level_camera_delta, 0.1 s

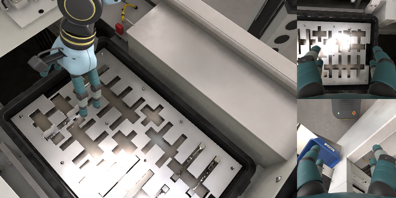R 120 381 738, 0 100 0, 2 0 -100, 112, tips 19 -66 131, 19 66 131, -19 66 131, -19 -66 131. L -151 480 251, -28 93 -24, -73 -5 68, 112, tips 19 66 131, 19 -66 131, -19 -66 131, -19 66 131. Camera 713, 4 90 43, 100 -4 0

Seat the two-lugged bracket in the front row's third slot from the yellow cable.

R501500498500500500500r500500500 L480493509494500501500i500500500m500500500r500500500
